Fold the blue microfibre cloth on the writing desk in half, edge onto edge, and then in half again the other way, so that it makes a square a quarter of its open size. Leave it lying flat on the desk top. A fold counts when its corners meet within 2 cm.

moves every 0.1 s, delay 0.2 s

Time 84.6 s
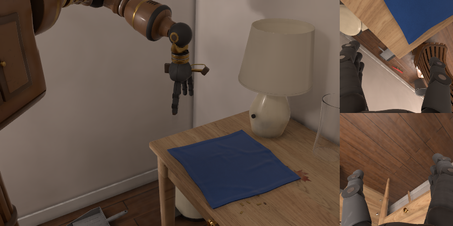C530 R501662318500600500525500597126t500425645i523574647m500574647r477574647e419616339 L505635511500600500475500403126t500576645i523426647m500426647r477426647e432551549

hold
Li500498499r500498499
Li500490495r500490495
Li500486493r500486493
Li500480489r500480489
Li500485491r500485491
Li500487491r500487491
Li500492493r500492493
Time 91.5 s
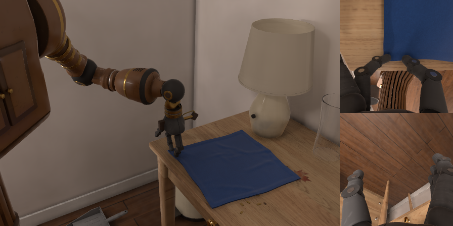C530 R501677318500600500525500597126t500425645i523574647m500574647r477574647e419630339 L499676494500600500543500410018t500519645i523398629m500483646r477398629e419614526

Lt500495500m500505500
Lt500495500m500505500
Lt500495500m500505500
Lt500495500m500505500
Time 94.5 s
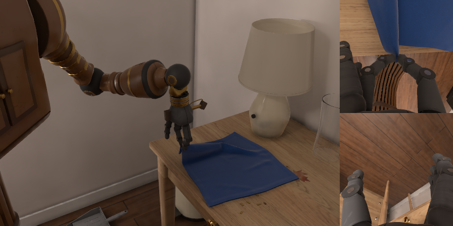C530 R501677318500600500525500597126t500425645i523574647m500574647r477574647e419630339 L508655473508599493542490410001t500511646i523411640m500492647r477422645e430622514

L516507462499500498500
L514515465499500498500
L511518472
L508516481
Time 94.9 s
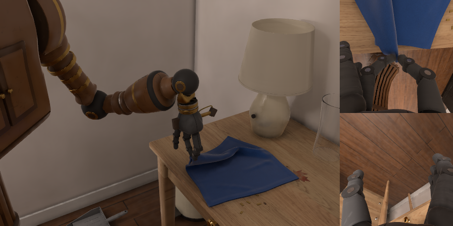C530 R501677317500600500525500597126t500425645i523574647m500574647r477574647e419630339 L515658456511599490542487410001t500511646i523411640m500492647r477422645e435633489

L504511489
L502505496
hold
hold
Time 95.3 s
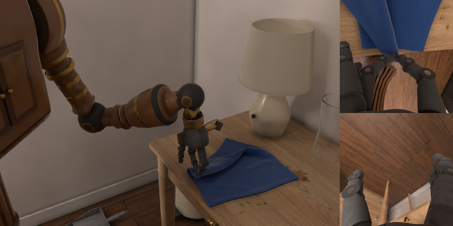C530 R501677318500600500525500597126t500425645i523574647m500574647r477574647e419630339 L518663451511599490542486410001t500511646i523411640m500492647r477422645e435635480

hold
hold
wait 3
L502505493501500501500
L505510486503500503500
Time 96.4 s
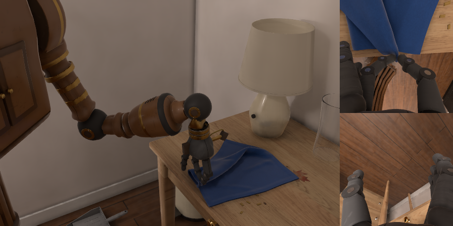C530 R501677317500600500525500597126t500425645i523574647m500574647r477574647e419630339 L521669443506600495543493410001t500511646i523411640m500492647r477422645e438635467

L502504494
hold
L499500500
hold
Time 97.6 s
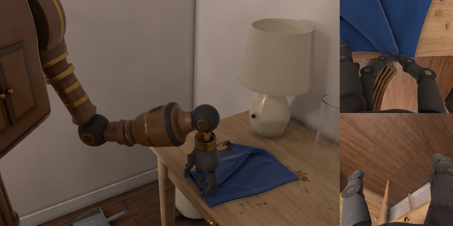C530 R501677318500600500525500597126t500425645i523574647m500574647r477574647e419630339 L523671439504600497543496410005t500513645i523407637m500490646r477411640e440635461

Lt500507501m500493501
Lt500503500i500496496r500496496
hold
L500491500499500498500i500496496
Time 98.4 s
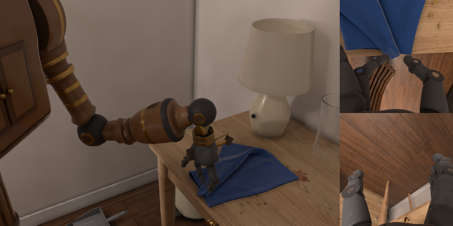C530 R501677317500600500525500597126t500425645i523574647m500574647r477574647e419630339 L523664441510599496545492411027t500523645i523401632m500479647r477397629e439635464

L520489546501482500500
L520494549501481501500i500496496
L520495549501481500500r500499499
L520498549502481500500r500498498
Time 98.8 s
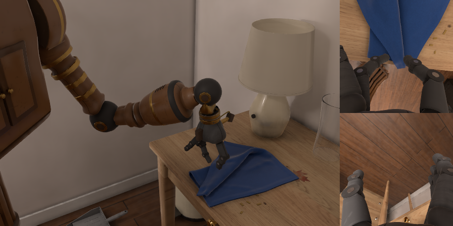C530 R501677318500600500525500597126t500425645i523574647m500574647r477574647e419630339 L532658460511599499566492425027t500523645i523401633m500479647r477399631e447630481

L520500548503481500500i500496496
L521503548504481500500
L521506548505481500500
L519508545505482500500i500496496
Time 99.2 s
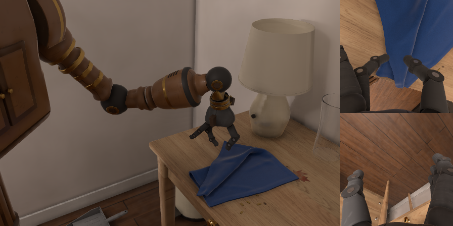C530 R501677318500600500525500597126t500425645i523574647m500574647r477574647e419630339 L540658481510599507585495447027t500523645i523402633m500479647r477399631e453622493

L517509540505484500500
L514509532505487500500
L510508523504491500500
L506505514503495500500i500494494
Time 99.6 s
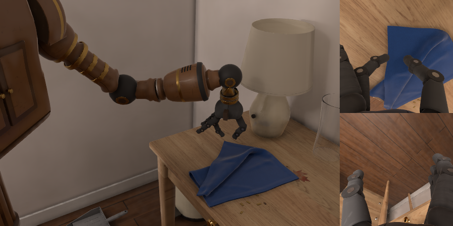C530 R501677318500600500525500597126t500425645i523574647m500574647r477574647e419630339 L548662500506599515595499469027t500523645i523402633m500479647r477399631e459617496

hold
Li500496496
Li500496496
hold
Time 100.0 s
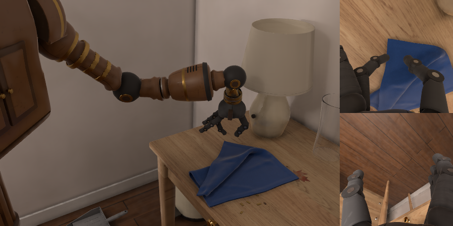C530 R501677318500600500525500597126t500425645i523574647m500574647r477574647e419630339 L549663503505598518596500474027t500523645i523401632m500479647r477399631e461616496

L501500501502501499500i500496496
L501500502505502498500
L502502503508504497500
L503505504511505496500
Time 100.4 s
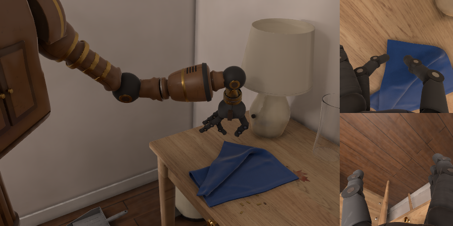C530 R501677318500600500525500597126t500425645i523574647m500574647r477574647e419630339 L550664504507597522596499472027t500523645i523402633m500479647r477399631e460616495

L502512503511505497500i500496496
L501521503508504498500
L501523502505502498500
L500520501
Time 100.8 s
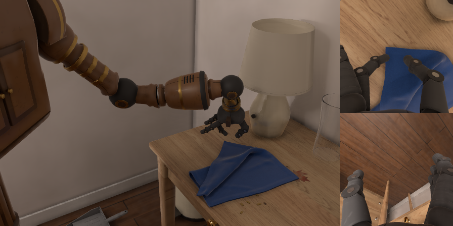C530 R501677318500600500525500597126t500425645i523574647m500574647r477574647e419630339 L551669506513593535594500465027t500523645i523402633m500479647r477399631e458620491

L499513500i500494494
hold
Li500496496
Li500496496
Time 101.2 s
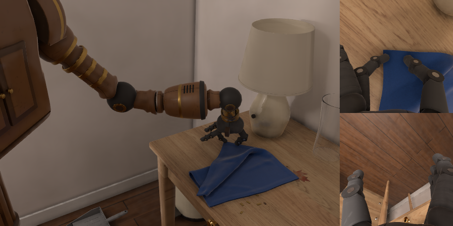C530 R501677318500600500525500597126t500425645i523574647m500574647r477574647e419630339 L551675506514592537594500465027t500523645i523401632m500479647r477399631e457621490

L500500500
L500501500i500496496
L500503500
L500504500
L500505500
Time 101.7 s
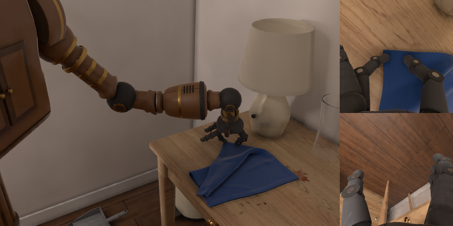C530 R501677318500600500525500597126t500425645i523574647m500574647r477574647e419630339 L551676506514592536594500465027t500523645i523402633m500479647r477399631e457621489

L500505500i500496496
L500500500
Lm500501500
Lt500500501
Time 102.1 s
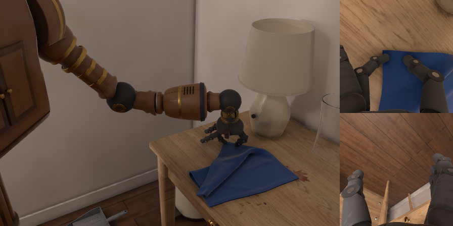C530 R501677317500600500525500597126t500425645i523574647m500574647r477574647e419630339 L551676506514592537594500465026t500523644i523402633m500479647r477399631e457621489

Li500494494
L499500500
Li500496496
Lt500497500m500503500r500498498
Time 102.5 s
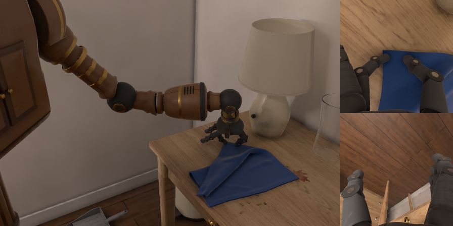C530 R501677318500600500525500597126t500425645i523574647m500574647r477574647e419630339 L551676506514592536594500465026t500523645i523401632m500479647r477399631e457621489

Lt500494500m500505500
L499501501m500505500
L500502501t500494500i500495496m500505500
Lt500494500m500505500
Lt500494500m500505500
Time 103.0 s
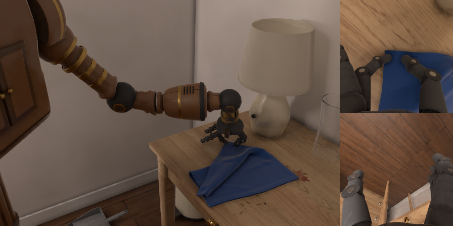C530 R501677317500600500525500597126t500425645i523574647m500574647r477574647e419630339 L551676506514592536594499465016t500518645i523402633m500484647r477400631e457621489

Lt500494500m500505500
Lt500494500m500505500
Lt500494500m500505500
L499503501t500494500m500506500
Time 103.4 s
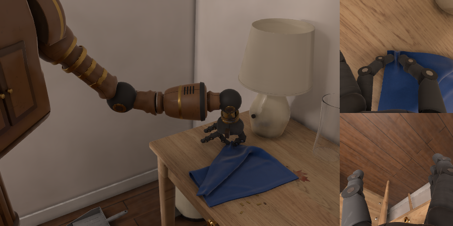C530 R501677317500600500525500597126t500425645i523574647m500574647r477574647e419630339 L551676506514592536594499465005t500512645i523398630m500489647r477400631e457621489

Lt500493499m500506499
L499503501t500497499m500504499
L499503501t500492496i500501500m500511495r500499499
Lt500488494i500503503m500517492r500502502
Lt500486493i500506505m500520490r500505504
Li500507505m500519491r500507505
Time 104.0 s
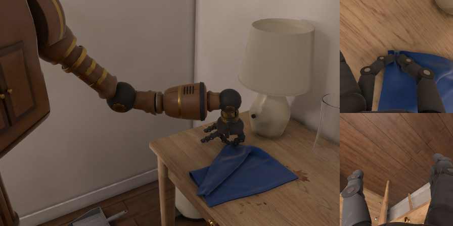C530 R501677317500600500525500597126t500425645i523574647m500574647r477574647e419630339 L551676506514592536594499465002t500510646i523400632m500491647r477400632e457621489

Lt500486494i500507505r500507505
Li500507505r500507505
Li500507504r500507504
Li500506504r500507504
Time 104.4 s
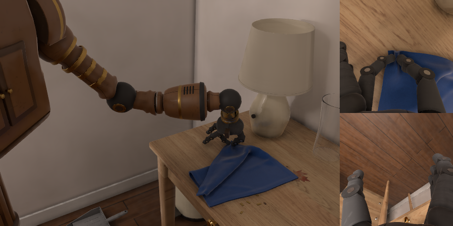C530 R501677317500600500525500597126t500425645i523574647m500574647r477574647e419630339 L551676506514592537594499465001t500510646i523409638m500491647r477409638e457621489

Li500504503r500505503
Li500504502r500506503
Li500501500
L500502500i500499499r500504502
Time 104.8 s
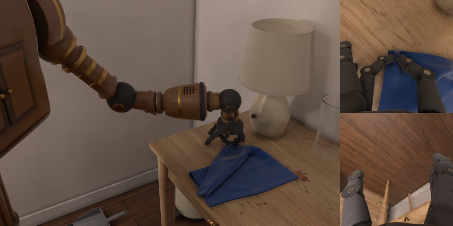C530 R501677317500600500525500597126t500425645i523574647m500574647r477574647e419630339 L551676506514592537594499465001t500510646i523415643m500491647r477415642e457621489

L500496497498501500500i500502501r500505502
L501486492497503499500
L504476485496506498500t500487494m500517492r500504502
L506470479495509499500t500488495
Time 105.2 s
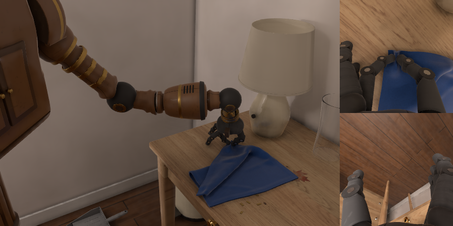C530 R501677318500600500525500597126t500425645i523574647m500574647r477574647e419630339 L551674504515593534593498463001t500510646i523417643m500491647r477420644e457621490

L508470475494512502500
L511473472495515506500t500487494i500501500
L514478470496518507500m500518492
L517482470496521507500i500501500
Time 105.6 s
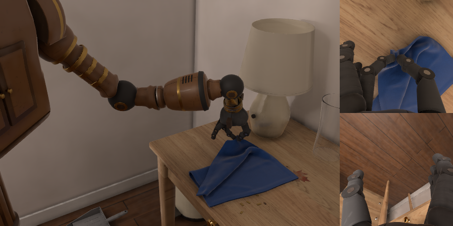C530 R501677318500600500525500597126t500425645i523574647m500574647r477574647e419630339 L555661493518596524585498447001t500510646i523419644m500491647r477422645e461619488

L522490472497523506500i500503501
L527498475498523504500t500486494m500519491
L529506479499521501500
L529511483500518499500
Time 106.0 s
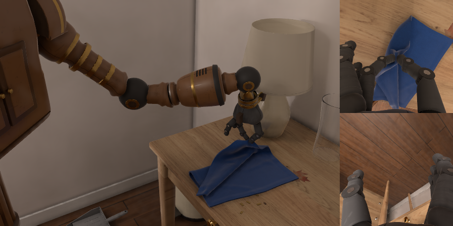C530 R501677318500600500525500597126t500425645i523574647m500574647r477574647e419630339 L565657481515598514563502422001t500509646i523422645m500491647r477422645e471612479

L523513489501514498500
L518511493501509498500
L510507497500505499500
hold
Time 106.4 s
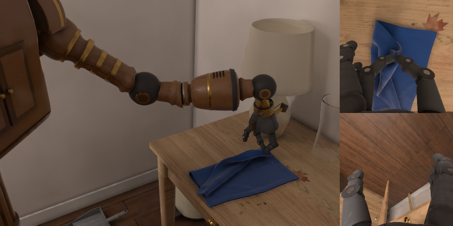C530 R501677318500600500525500597126t500425645i523574647m500574647r477574647e419630339 L576662476518598511544502410000t500509646i523422645m500491647r477422645e479604472

L500500501500500499500
hold
hold
hold
